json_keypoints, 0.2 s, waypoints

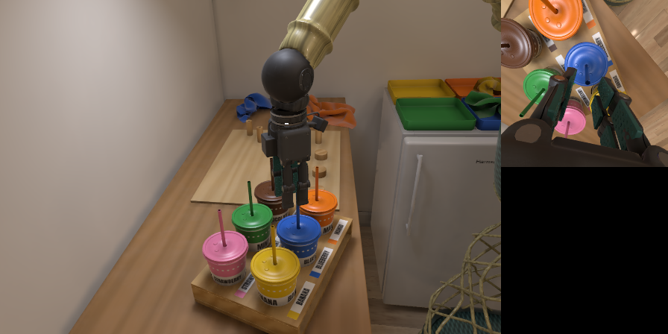R 645 247 1028, 0 0 -100, -47 88 0, 34. Camera 555 854 1438, 23 -84 -49, -97 -22 -8
{"arm": {"points": [644.6, 246.4, 1147.9, 657.6, 222.7, 1027.9, 632.3, 270.5, 1027.9]}}

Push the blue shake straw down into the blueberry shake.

{"arm": {"points": [645.0, 245.5, 1179.6, 658.8, 220.0, 1059.6, 631.6, 271.3, 1059.7]}}
